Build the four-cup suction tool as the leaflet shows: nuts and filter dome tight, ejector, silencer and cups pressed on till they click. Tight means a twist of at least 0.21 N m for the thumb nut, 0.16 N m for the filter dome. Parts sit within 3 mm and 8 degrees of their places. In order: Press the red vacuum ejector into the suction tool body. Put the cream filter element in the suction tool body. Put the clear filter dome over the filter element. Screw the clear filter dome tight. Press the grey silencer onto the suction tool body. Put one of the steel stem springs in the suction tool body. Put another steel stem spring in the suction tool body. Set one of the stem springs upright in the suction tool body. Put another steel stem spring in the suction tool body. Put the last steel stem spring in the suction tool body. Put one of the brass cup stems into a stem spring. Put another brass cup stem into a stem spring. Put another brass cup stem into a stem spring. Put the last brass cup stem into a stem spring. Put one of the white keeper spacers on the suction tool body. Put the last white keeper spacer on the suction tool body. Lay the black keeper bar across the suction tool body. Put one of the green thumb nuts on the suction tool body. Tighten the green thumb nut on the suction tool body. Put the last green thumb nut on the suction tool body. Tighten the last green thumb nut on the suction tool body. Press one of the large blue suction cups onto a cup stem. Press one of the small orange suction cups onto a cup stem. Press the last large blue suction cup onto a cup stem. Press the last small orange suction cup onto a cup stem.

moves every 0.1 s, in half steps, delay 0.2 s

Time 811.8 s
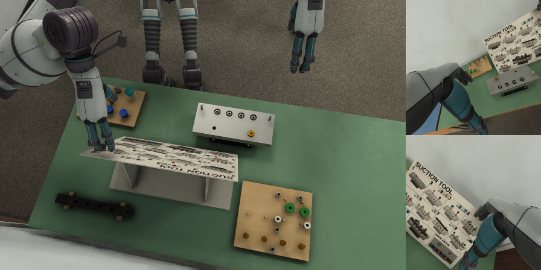C569 R430675333500600500500500400119t521487652i530630654m506630655e336684376 L557666385500600500500500600119t521514652i530370654m506370654e618685475

hold
B499502499
B495506496
B489512492
B483519488
B478525485
B474530482
B471534480
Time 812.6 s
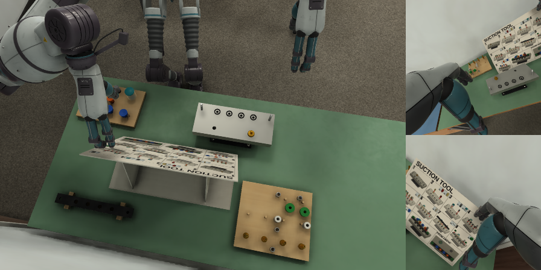C569 R431675338500600500498500400119t521487652i530630654m506630655e338684385 L559666387500600500502500600119t521514652i530370654m506370654e624685475

B469537477
B468539476
B468539476
B468538477
B469536478
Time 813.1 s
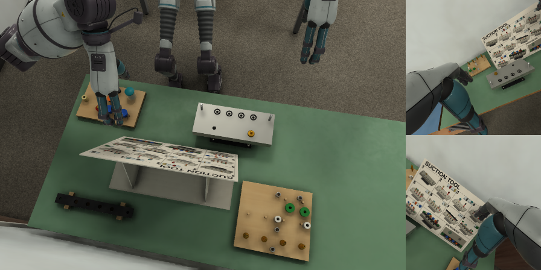C569 R437675354500600500490500400119t521487652i530630654m506630655e348684409 L568666394500600500510500600119t521514652i530370654m506370654e640685477

B472533479
B475529482
B479524485
B484519489
B490512493
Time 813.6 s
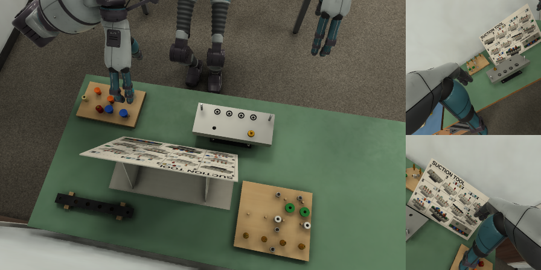C569 R443675369500600500483500401119t521487652i530630654m506630655e358684429 L577666399500600500517500599119t521514652i530370654m506370654e653685477

B496506497
hold
hold
hold
hold
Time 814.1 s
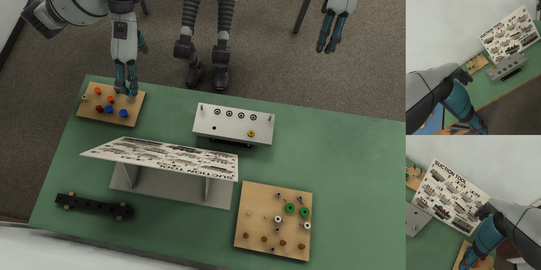C569 R445675373500600500481500402119t521487652i530630654m506630655e360684433 L580667400500600500519500598119t521514652i530370654m506370654e656685477

hold
hold
hold
hold
hold
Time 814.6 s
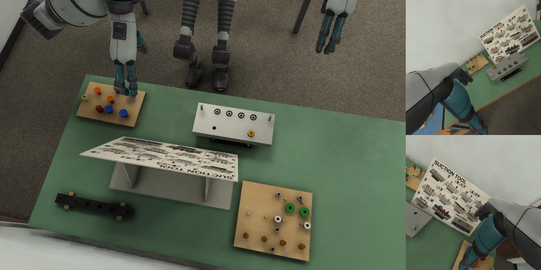C569 R445675373500600500481500402119t521487652i530630654m506630655e360684433 L580666400500600500519500598119t521514652i530370654m506370654e656685477

hold
hold
Ri502500500m501500500
Ri503500500m502500500
Ri503500500m503500500
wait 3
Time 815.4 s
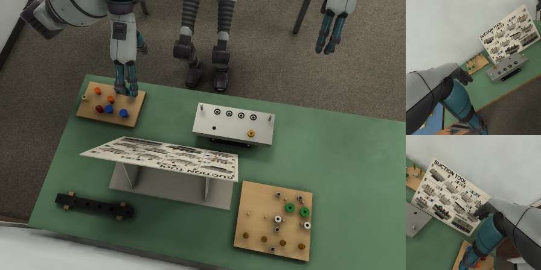C569 R445675373500600500481500402119t521486652i533629654m509630655e360684433 L580666400500600500519500598119t521514652i530370654m506370654e656685477

hold
R488508500t500501500i500496501m500499500e479490516
R472520501t500504501i500492501m500495500e456480537
R449532501t500508501i500490501m500492500e432472560
R433542502t500510501i501490500m500490500e421468578
R423548500t500511501i501490500m500489500e421480586
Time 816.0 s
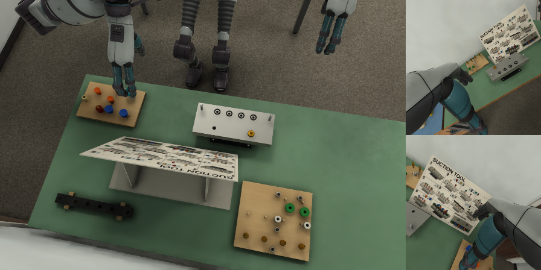C569 R440678373499600500481500402113t522490653i533621655m509626654e353680439 L580667400500600500519500598119t521514652i530370654m506370654e656685477

R421550501t500511500i500490500m500489500e432502582
R421554501t500511500i500489500m500489500e443524576
R420554499t500511500i500489500m500489500e451530572
R418554499t500511500i500489500m500489500e455528574
R418554499t500511500i500490500m500488500e457526573
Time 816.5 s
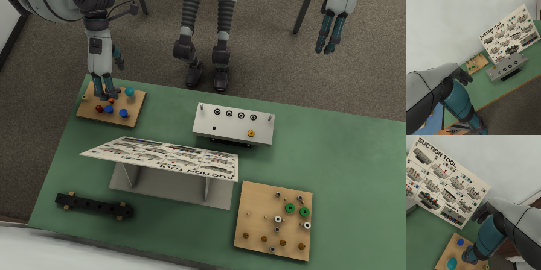C569 R421691373500600500481500402079t522507653i534605655m509609654e337681458 L580667400500600500519500598119t521514652i530370654m506370654e656686477

R421554501t500510500i500495500m500488500e461522573
R423554500t500509500i500495500m500495500e468530569
R425558500t500502500m500496500e472532566
R431564501t500502500m500498500e475526564
R451570499i500498500
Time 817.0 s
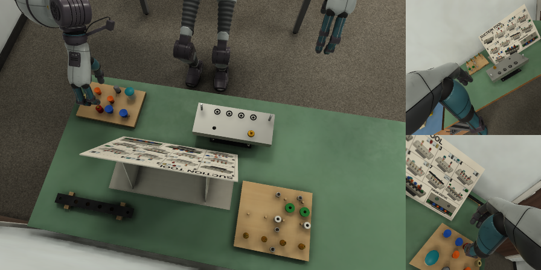C569 R401705373500600500481500402054t522521653i534594655m509596655e328688476 L580666400500600500519500598119t521514652i530370654m506370654e656685477

R475570499t500508499i500495499m500495499
R492562500t500502500i500499500m500499500
R498544500i500501500
R500522500
hold
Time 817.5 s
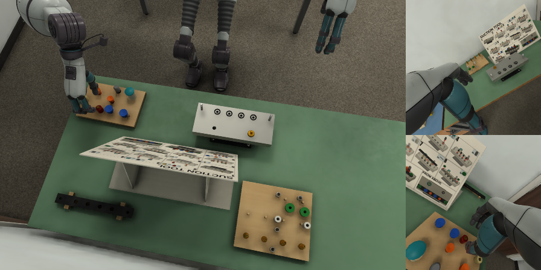C569 R394720373500600500481500402048t522524653i534592655m509592654e326693484 L580666400500600500519500598119t521514652i530370654m506370654e656685477

hold
hold
R502514502t500504500i500496500m500497500
R502530502i500498500m500498500
R502544502t501515497i499492498m500493498
R502544502t500502500i500498500m500498500
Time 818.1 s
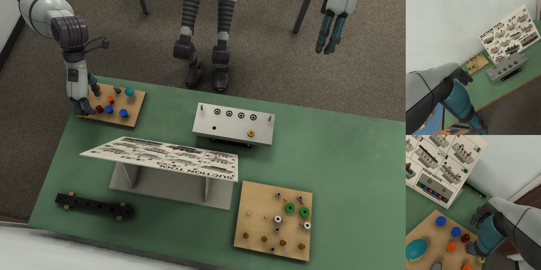C569 R394724373500600500481500402045t522526653i534591655m509591654e326695485 L580666400500600500519500598119t521514652i530370654m506370654e656685477

R502542502t500507499i500496500m500496500e500508508
R500534502t501512497i500493499m500494498
R500520500t500496500i500501500m500501500
hold
R500500500t499489502
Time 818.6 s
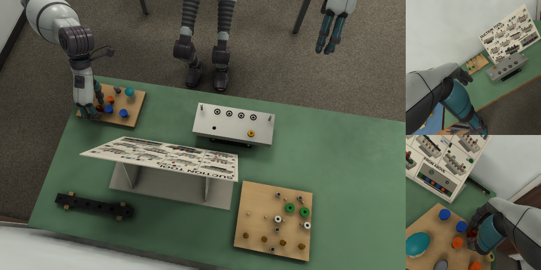C569 R395733373500600500481500402024t522539651i533583653m509584653e326697487 L580666400500600500519500598119t521514652i530370654m506370654e656685477

hold
hold
Rt500503500i500497500m500497500
Rt500505500i500496500m500496500
Ri500496500
Rt500503500i500496500m500496500
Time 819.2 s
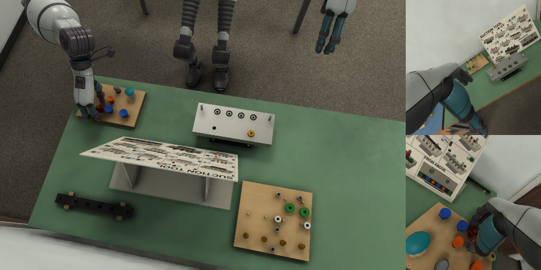C569 R395733373500600500481500402036t522530653i533586654m509586654e326697487 L579666400500600500519500598119t521514652i530370654m506370654e656685477

Rt500503500i500496500m500496500
Ri500496500
Rt500503500i500496500m500496500
Rt500503500i500496500m500496500
Rt500503500i500496500
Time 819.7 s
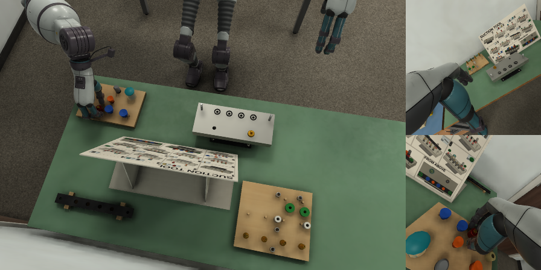C569 R395733373500600500481500402026t522535653i533580654m509581654e326697487 L579666400500600500519500598119t521514652i530370654m506370654e656685477

Rt500503500i500496500m500496500
Rt499503500i500496500m500496500
Rt499503500i500501500m500496500
Rt500504500m500501500
Rt500503499i500497499m500498499
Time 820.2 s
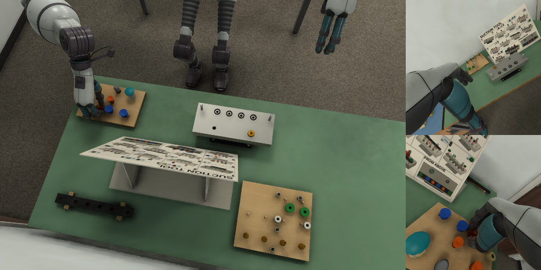C569 R395733373500600500481500402017t521539653i534576655m509576654e326697487 L580666400500600500519500598119t521514652i530370654m506370654e656685477

Rt501513496i499491498m500493497
Rt501514496i499490498m500491497
Rt502516495i498491497m500491496
Rt502517494i498491497m499491496
Rt502518494i498490497m499490496
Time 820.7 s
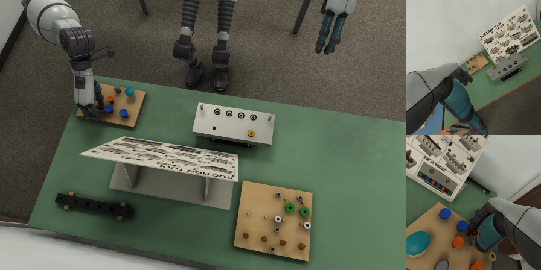C569 R395733373500600500481500402013t522541653i534575655m509575654e326697487 L579667400500600500519500598119t521514652i530370654m506370654e656685477

hold
hold
R500488500
R500478500
R500468500t502519494i498489496m500490496
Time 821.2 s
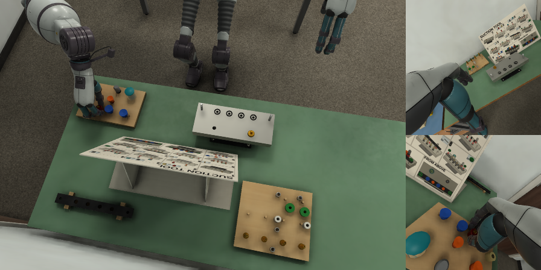C569 R395733373500600500481500402013t522542652i533575655m508575654e326697487 L579667400500600500519500598119t521514652i530370654m506370654e656685477

R500466500t501517494
R500452500
R500436500i499490497
R502420500e501470484
R506414501e502466477
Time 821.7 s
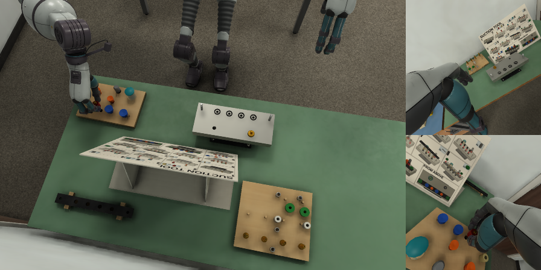C569 R395722373500600500481500402013t522541652i533574654m509574654e326694485 L579666400500600500519500598119t521514652i530370654m506370654e656685477

R526416497500496500500
R549430491502490500500
R572454480502486500500t502520494
R587478477500484500500
R598494478500484500500t502521493i498489496m499489495e539504427
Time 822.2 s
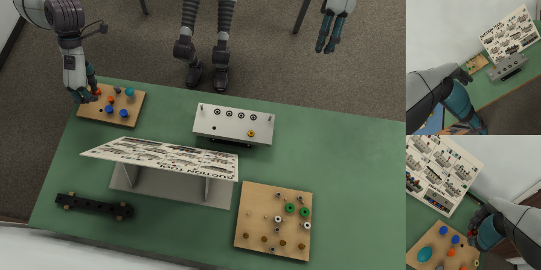C569 R403703371500600500487500401013t522541652i534574654m509574654e329688474 L579666400500600500519500598119t521514652i530370654m506370654e656685477

R598498480500484500500t502518495i498491497m499490496e541502427
R598500480500484500500e544502429
R598502480500484500500e548506432
R598498478498484500500e551504434
R595498476500484500500e553504435
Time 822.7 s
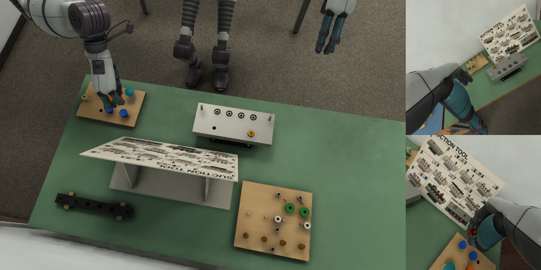C569 R427703366500600500501500400012t522541653i534574654m509575654e340689456 L579666400500600500519500598119t521514652i530370654m506370654e656685477

R595500476500484498500e555504435
R595496476500484498500e556500439
R596500478500484500500t501519493i498490496
R596496478498484500500t501518494i498491497
R596500478498484498500
